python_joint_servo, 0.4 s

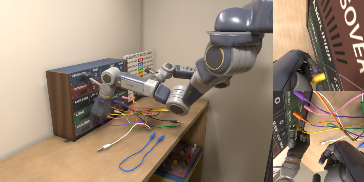R joints 54 49 -82 91 104 -51 110, 513 -17 1030, 17 95 27, 17 24 -96, 12, tips 17 28 107, 17 66 108, 7 44 74, -10 41 66, -21 39 59. L joints -34 51 48 64 -29 -78 103, 667 82 911, 52 -61 -60, 0 -70 71, 12, tips 17 -28 106, 18 -66 108, 6 -43 72, -10 -41 62, -22 -39 56. Torso joints 613. Base. Camera -5 840 1311, 49 -82 -28, -86 -51 -1
right.servo_j([0.941, 0.853, -1.426, 1.588, 1.823, -0.894, 1.928])
right.gripper.move(0.012)
right.move_thumb(0.017, 0.028, 0.107)
right.move_index(0.017, 0.066, 0.108)
right.move_middle(0.007, 0.044, 0.074)
right.move_ring(-0.010, 0.041, 0.066)
right.move_little(-0.021, 0.039, 0.059)
left.servo_j([-0.602, 0.897, 0.830, 1.119, -0.504, -1.356, 1.794])
left.gripper.move(0.012)
left.move_thumb(0.017, -0.028, 0.106)
left.move_index(0.018, -0.066, 0.108)
left.move_middle(0.006, -0.043, 0.072)
left.move_ring(-0.010, -0.041, 0.062)
left.move_little(-0.022, -0.039, 0.056)
torso.move(0.613)
base.move(0.000, 0.000, 0.000)

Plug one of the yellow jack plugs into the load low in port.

right.servo_j([0.942, 0.853, -1.427, 1.590, 1.823, -0.894, 1.929])
right.gripper.move(0.013)
right.move_thumb(0.017, 0.027, 0.106)
right.move_middle(0.006, 0.044, 0.073)
left.servo_j([-0.615, 0.871, 0.827, 1.245, -0.480, -1.434, 1.715])
left.gripper.move(0.011)
left.move_thumb(0.016, -0.027, 0.106)
left.move_middle(0.006, -0.043, 0.075)
left.move_ring(-0.010, -0.041, 0.065)
left.move_little(-0.021, -0.039, 0.060)
